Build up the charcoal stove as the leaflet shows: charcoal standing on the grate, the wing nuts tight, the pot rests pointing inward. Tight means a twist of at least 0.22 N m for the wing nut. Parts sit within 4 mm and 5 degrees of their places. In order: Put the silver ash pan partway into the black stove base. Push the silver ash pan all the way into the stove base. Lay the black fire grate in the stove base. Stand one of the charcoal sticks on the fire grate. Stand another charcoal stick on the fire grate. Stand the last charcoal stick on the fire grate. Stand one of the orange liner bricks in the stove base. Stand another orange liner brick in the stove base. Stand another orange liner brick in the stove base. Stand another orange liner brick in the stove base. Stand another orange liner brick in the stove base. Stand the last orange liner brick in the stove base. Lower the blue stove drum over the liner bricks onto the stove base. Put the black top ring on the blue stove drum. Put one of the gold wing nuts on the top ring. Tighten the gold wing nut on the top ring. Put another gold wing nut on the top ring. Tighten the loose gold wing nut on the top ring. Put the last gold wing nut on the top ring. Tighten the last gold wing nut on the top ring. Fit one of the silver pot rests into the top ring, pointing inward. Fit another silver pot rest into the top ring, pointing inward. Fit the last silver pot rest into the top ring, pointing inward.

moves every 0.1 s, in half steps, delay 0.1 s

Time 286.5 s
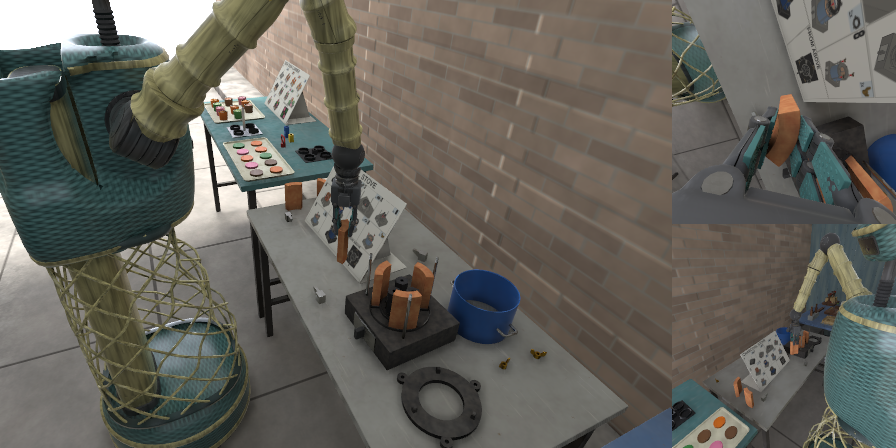C532 R515657507500600499600500500027e483493458

R561440457500430500500e478532350
R561440459500430500500e476538368
R561440461500428500500
R561446461500426500500
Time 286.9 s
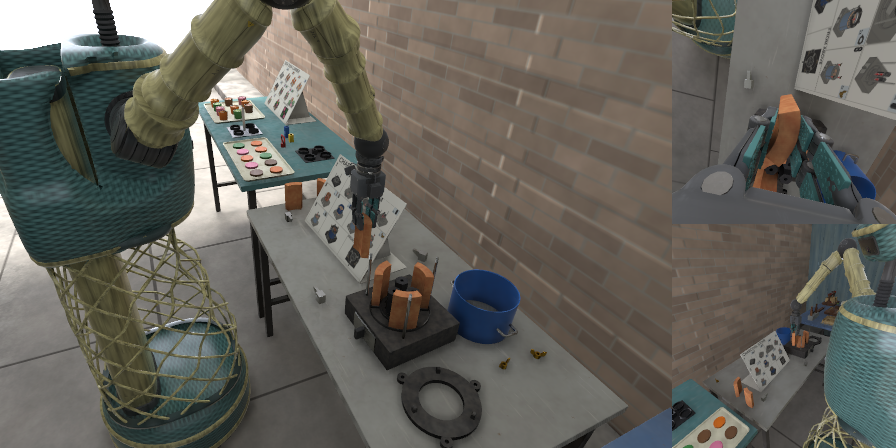C532 R528644497500600499585501552027e478501428

R563456459500426500500
R565466457500426500500
R561480459500428500500e501558436
R554494465500434498500
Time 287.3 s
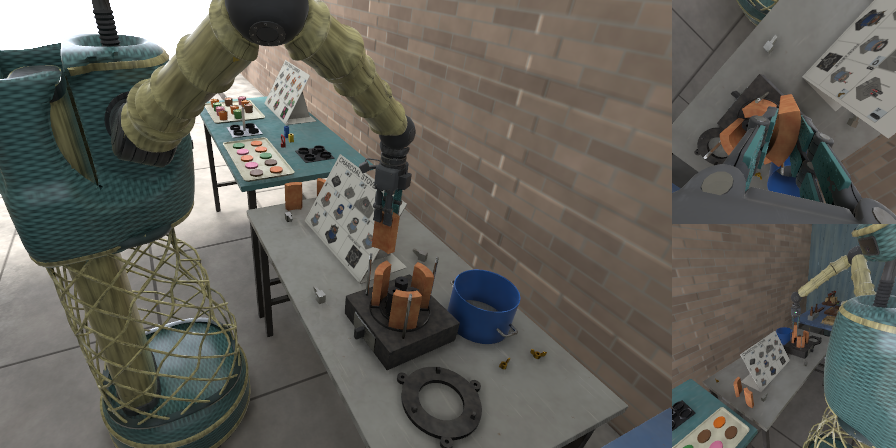C532 R540636489499600499550501587027e477509415

R544504471500446498500
R534508480500458500500
R522510490500474500500
R512512494500486498500
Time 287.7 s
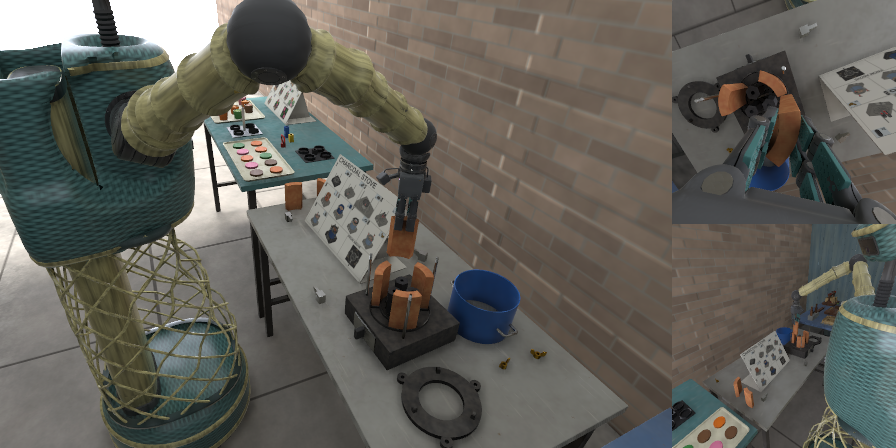C532 R551637482499600500508501600027e479520407

R504508498500492498500
R500500500
hold
hold
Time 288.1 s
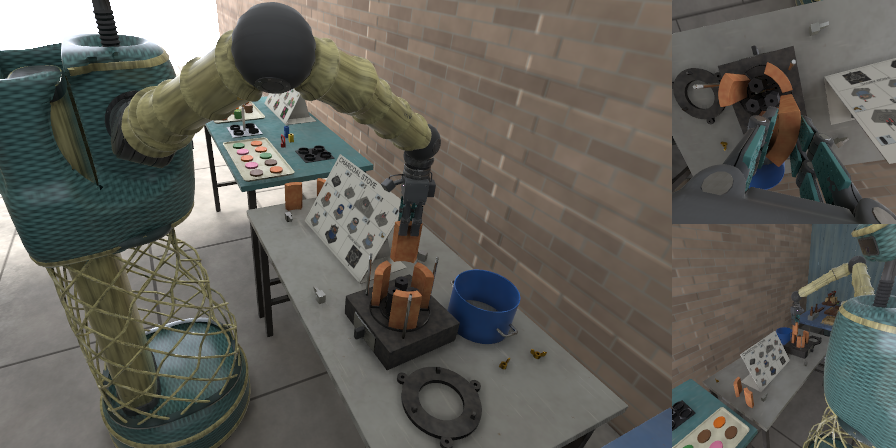C532 R552639481500600500503500600027e480521406

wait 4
R498496502
hold
hold
R498512504502498500500
R496530506e514520500
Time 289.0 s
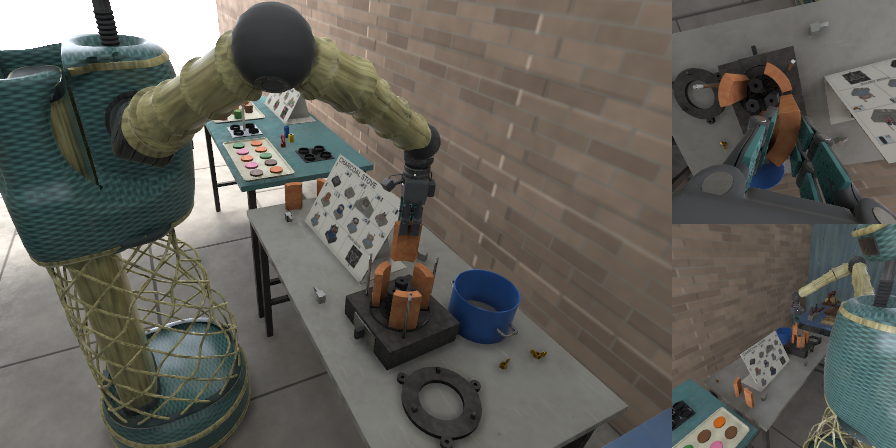C532 R552640481500600500503500600027e480522406

R496552506e520524504
R498564504
R498572500
R498568498
